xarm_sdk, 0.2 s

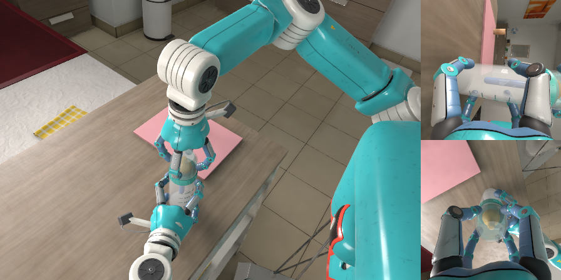R 470 -27 156, -2 -1 -100, -5 100 -1, 47, tips 0 -29 122, 31 0 122, 0 31 122, -30 0 123. L 468 -24 54, 14 -97 -21, 71 -5 70, 76, tips 0 46 123, 45 0 122, 0 -43 123, -43 0 122. Base. Camera 354 313 611, 14 -67 -73, -94 -32 12
right.set_servo_cartesian([469.5, -26.9, 156.0, -179.6, -0.9, -177.0])
right.set_gripper_position(318)
right.move_thumb(0.0, -29.2, 122.4)
right.move_index(30.7, 0.0, 122.0)
right.move_middle(0.0, 31.4, 122.2)
right.move_ring(-30.1, 0.0, 122.5)
left.set_servo_cartesian([468.1, -23.9, 53.8, 106.4, 43.2, 19.6])
left.set_gripper_position(511)
left.move_thumb(0.0, 45.8, 122.9)
left.move_index(44.6, 0.0, 122.5)
left.move_middle(0.0, -43.5, 122.5)
left.move_ring(-42.5, 0.0, 122.5)
base.move(0.0, 0.0, 0.0)

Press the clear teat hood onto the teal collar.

right.set_servo_cartesian([469.8, -26.6, 153.9, -179.7, -1.1, -177.0])
right.set_gripper_position(220)
right.move_thumb(0.0, -7.3, 112.1)
right.move_index(0.8, 0.0, 107.5)
right.move_middle(2.0, 0.4, 107.2)
right.move_ring(0.1, 0.0, 109.3)
left.set_servo_cartesian([468.4, -23.8, 52.7, 106.4, 43.1, 19.6])
left.set_gripper_position(412)
left.move_thumb(1.0, 31.8, 120.9)
left.move_index(11.6, -10.0, 112.5)
left.move_middle(10.0, -10.4, 111.5)
left.move_ring(-19.7, -10.0, 117.4)
